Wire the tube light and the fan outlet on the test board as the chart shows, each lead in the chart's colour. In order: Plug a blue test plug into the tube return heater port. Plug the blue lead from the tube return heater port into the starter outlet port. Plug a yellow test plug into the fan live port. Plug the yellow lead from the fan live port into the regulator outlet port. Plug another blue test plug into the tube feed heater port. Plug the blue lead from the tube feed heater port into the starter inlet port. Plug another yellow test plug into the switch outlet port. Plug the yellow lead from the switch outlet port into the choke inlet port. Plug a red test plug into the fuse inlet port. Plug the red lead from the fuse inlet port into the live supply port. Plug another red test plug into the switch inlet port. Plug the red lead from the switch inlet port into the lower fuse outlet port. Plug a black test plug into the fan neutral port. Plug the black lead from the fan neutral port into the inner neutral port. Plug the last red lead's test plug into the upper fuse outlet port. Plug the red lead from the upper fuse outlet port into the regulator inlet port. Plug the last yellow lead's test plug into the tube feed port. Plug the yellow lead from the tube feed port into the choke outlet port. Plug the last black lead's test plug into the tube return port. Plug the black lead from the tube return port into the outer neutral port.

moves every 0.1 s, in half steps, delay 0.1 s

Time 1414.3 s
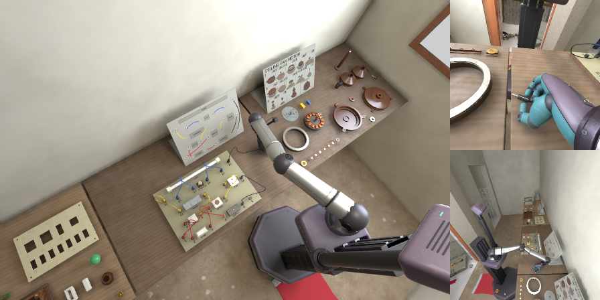C566 R594831402545589509519500402006t518532606i518562608m506544574r490540566l479539559e586754347

Ri500495500
Rt499498500i500495500
Rt499496500i500495500
Rt499500499i500499499
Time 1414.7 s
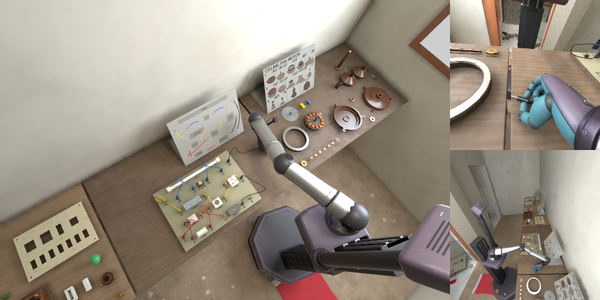C566 R594831402545589508519500402003t518532606i518557608m506544574r490540566l479539559e586754347

Rt500504499i501498498m500500498r500500498l500500498
Rm500500497r500500497l501500497
R502500499t500504499i500497499m500500497
Rt500503499m500500497r500500497l501501497
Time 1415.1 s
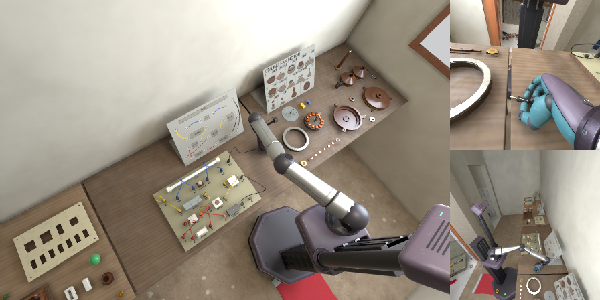C566 R594831402545589508519500402001t518534606i519556607m506544571r490540563l479539557e586754347

Rt500501500m500500497r500500497
Ri500498500m500500497
Rr500501498l500501499
Rt500501499i501497499m500500498
R502498499t500502499l500501499
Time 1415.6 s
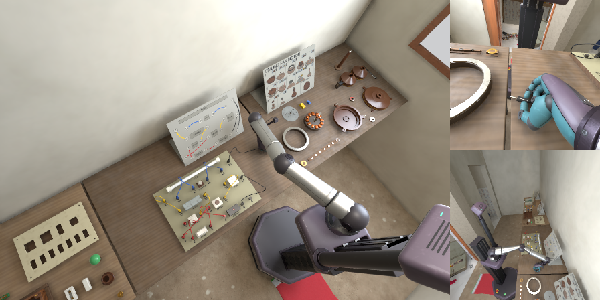C566 R594831402545589508519500402001t518534606i519556608m507544567r490541560l479541554e586754347

R504496498m500501498r499501498l500500499
R504492498i500496498m500501498l500500498
R504488498t499501499i500497498l500500499
R501482497i500498499m500500501r500500501l500500501
R501478497m500499502
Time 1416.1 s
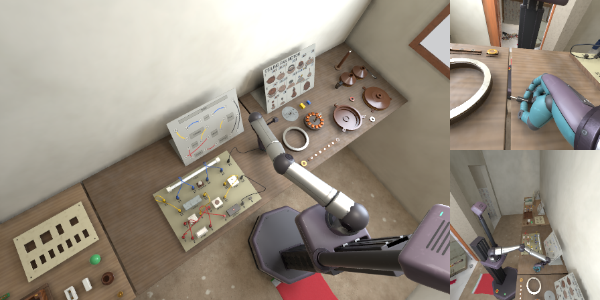C566 R594830402545589508519500402001t518534606i519556608m507545565r490542558l479541553e586754347

R502476499
R504482498
hold
hold
